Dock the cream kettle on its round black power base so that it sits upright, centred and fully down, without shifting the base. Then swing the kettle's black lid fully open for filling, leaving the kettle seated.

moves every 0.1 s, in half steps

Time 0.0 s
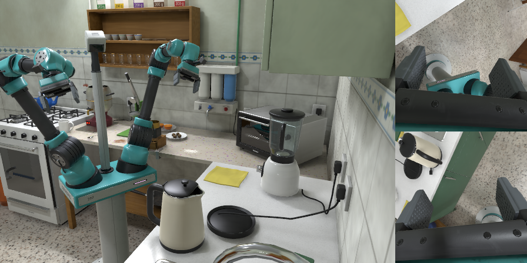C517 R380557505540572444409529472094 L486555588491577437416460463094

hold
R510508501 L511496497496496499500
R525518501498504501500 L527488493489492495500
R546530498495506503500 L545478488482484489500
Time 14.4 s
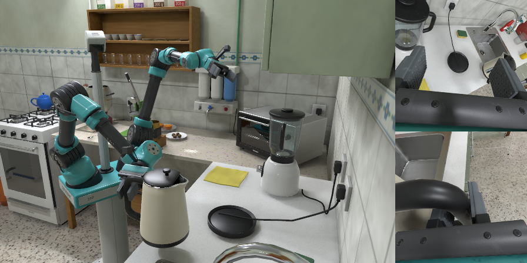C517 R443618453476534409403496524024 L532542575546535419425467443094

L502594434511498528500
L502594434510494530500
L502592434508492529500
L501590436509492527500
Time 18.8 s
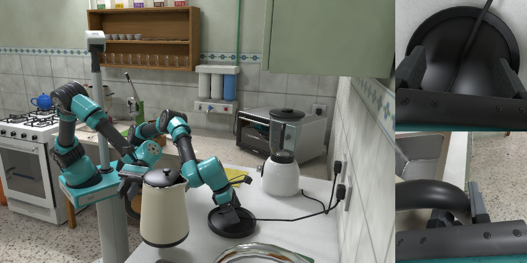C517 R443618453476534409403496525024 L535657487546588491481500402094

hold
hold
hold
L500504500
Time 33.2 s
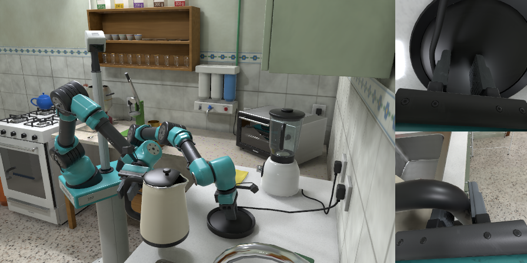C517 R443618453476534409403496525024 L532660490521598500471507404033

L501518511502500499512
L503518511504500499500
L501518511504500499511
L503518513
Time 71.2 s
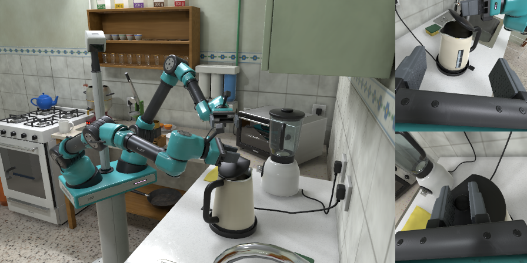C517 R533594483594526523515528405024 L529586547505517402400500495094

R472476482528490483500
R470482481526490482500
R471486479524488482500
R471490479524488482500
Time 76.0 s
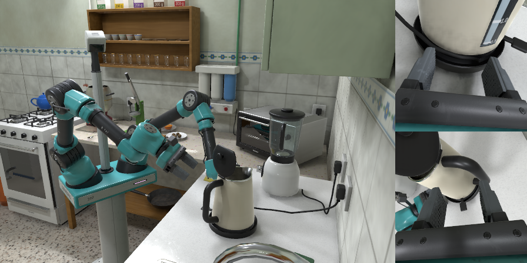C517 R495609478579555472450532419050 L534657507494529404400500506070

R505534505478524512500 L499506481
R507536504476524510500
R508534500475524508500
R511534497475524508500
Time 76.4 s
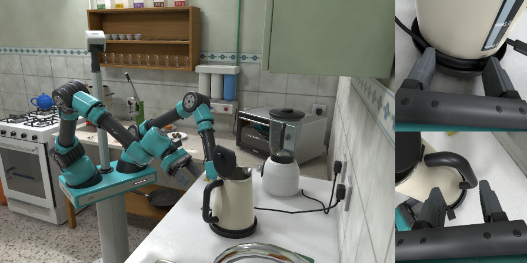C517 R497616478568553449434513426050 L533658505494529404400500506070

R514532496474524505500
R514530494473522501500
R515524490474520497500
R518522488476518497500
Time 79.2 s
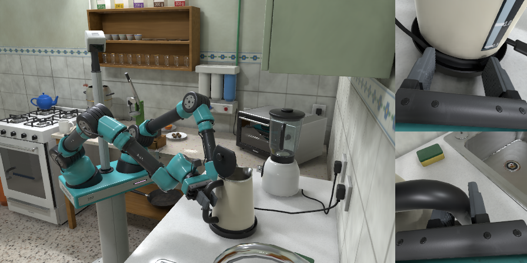C517 R512630462554533422419494441023 L534658505494529404400500506070

R500496500
R501492498503500497500
R499486498
R499480498504502495500
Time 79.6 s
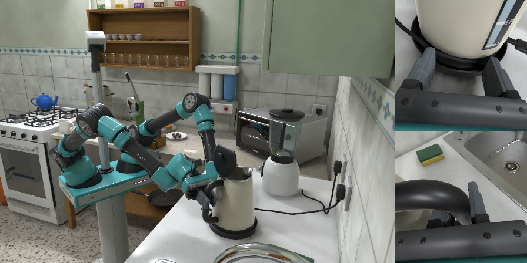C517 R512629461554533422419493441023 L534658505494529404400500506070

R498476499 L499502498
R500476500504500493500
R500478500507500490500
R500484500
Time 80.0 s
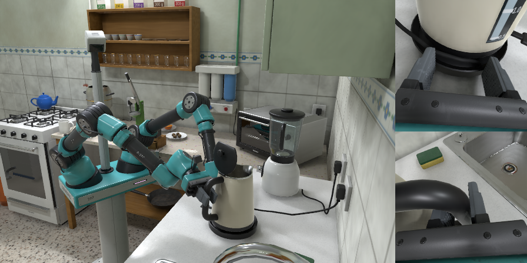C517 R512626461553533422419493442023 L533658504494529404400500506070

R500490500507500490500
R500494500507500490500
hold
hold
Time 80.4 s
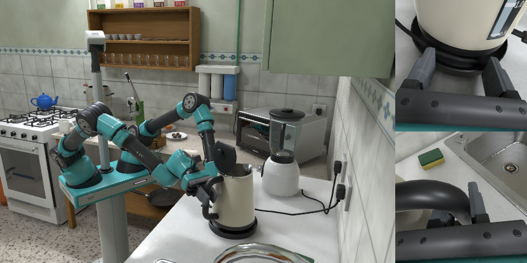C517 R512626461554533422419495442023 L533658504494529404400500506070

R500498500505500491500
R501502498
R501506498
R500506500
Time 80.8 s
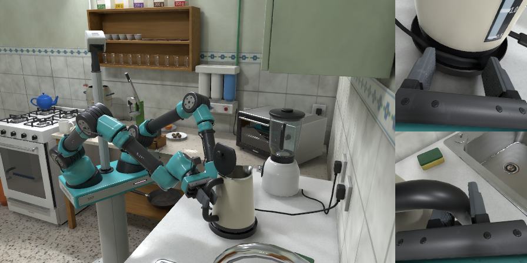C517 R512628460554532422419495442023 L533658504494529404400500506070

R499504502
R499500504
R500498506
R502496507507500491500
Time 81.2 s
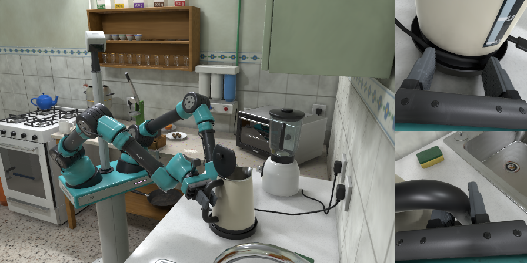C517 R512629461554532422419495442023 L533658504494529404400500506070

R500496506
R500496506
R500494506
R500494506
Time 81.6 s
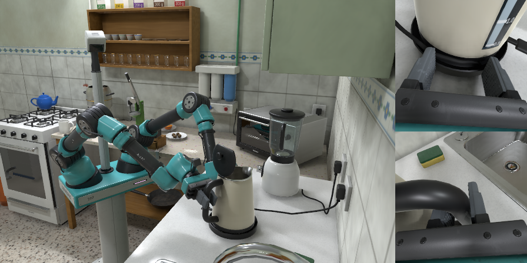C517 R512629462554532422419495442023 L533658504494529404400500506070

R500494506 L498500501500498500500
L495500503500496500500
R500494506 L496500501500494500500
L496498501500494500500
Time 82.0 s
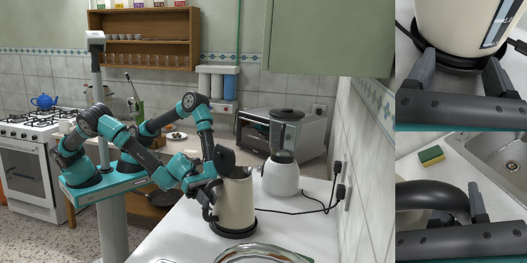C517 R512629463554532422419495442023 L533658505497529404400500503070

R501494504 L496498501
L498498501500498500500
L499500502500498500500
hold
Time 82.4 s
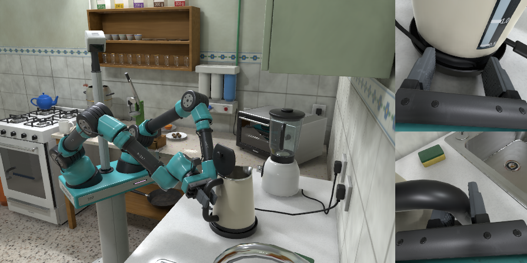C517 R512629463554532422419495442023 L532658505499529404400500501070

hold
hold
R499494504
R498494508 L501500498
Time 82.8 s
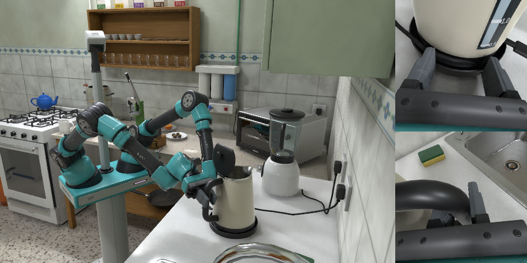C517 R512629463554532422419495442023 L532658505499529404400500501070

R498494508
R498496508
R500496508
R500494506
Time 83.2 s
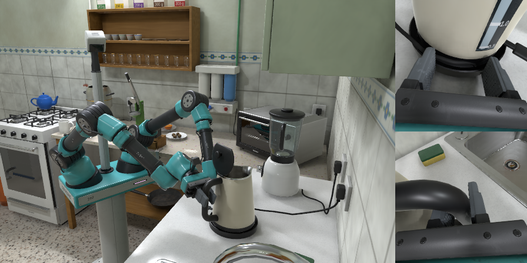C517 R511629464554532422419495442023 L532658505499529404400500502070

R501494504
hold
hold
R501496504
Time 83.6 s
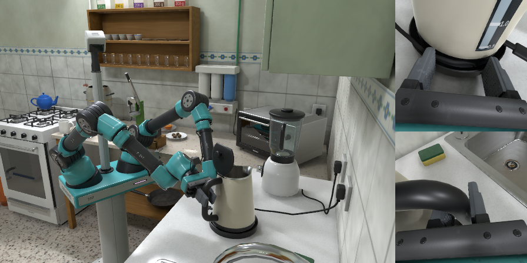C517 R511629464554532422419495442023 L532658505499529404400500501070

R501498504
R501500502506498493500
R502502501
R502504501505498495500
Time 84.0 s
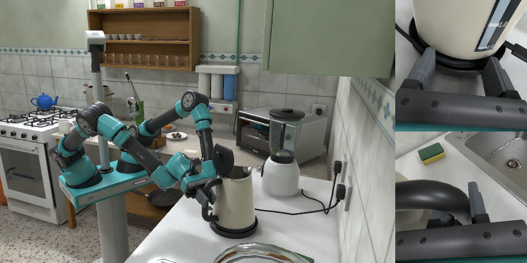C517 R511630464554533423419496442023 L532658505499529404400500502070

R502506501505498497500
R502508499505500497500
R502510499505500497500
R502510501504498499500
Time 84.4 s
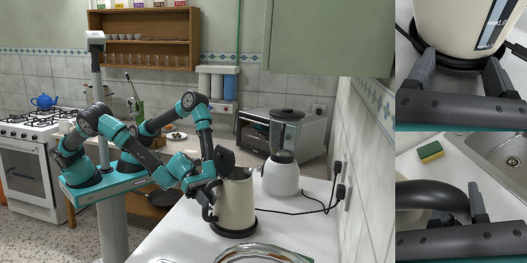C517 R511630464553535423419496442023 L532658505499529404400500501070

R500512500
R500512500
hold
hold
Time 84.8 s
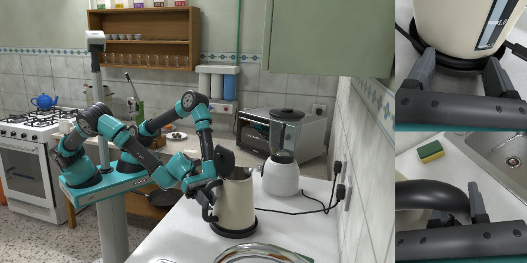C517 R511630463554535423419496441023 L532658505499529404400500501070

R502510501 L501500498
R503510503
L499500496
R503512503
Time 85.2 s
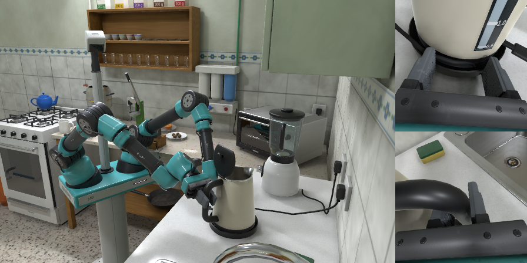C517 R511630464553535423419495441023 L532658505498529404400500502070

R504512501503498497500
R504512501503496497500 L497500497
R504512499503494497500
L496500499
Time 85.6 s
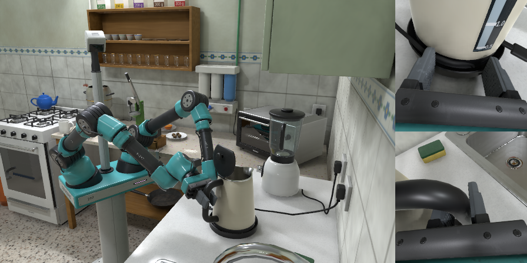C517 R512630463555535424420496440023 L532658505498529404400500502070

R504512499503494497500
R504512499 L496500499
R504512499502494499500 L496502501
R505512497502494499500
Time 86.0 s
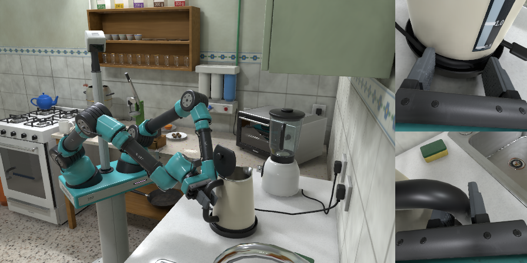C517 R512630463557535426422496438023 L531658505499529404400500501070

L498500499
hold
R502510501
hold
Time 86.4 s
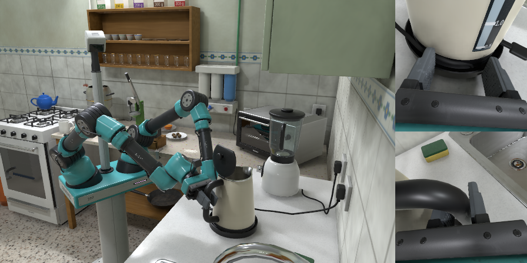C517 R512630463558535426422496437023 L531658505499529404400500501070

hold
R502512499502496499500 L498500499
R503512497502494499500 L496500501
R503512497502494499500 L494500500
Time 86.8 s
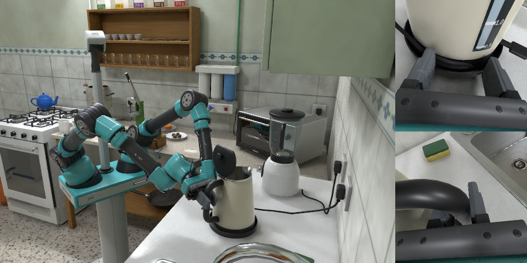C517 R513630463559535428424496435023 L530658505499529404400500501070

R503510497502494499500 L494500500
R501510496501494498500 L494500500
R502510494501494498500
L494502498
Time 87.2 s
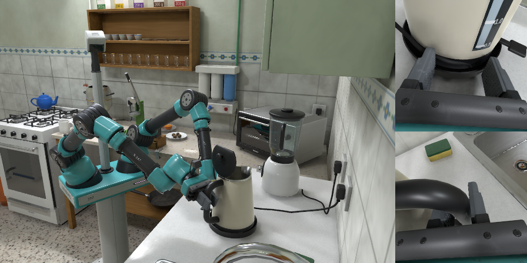C517 R513630462562535430426496433023 L529658505499529404400500501070

R502510494501496498500 L494502498
hold
hold
R501510498500498500500
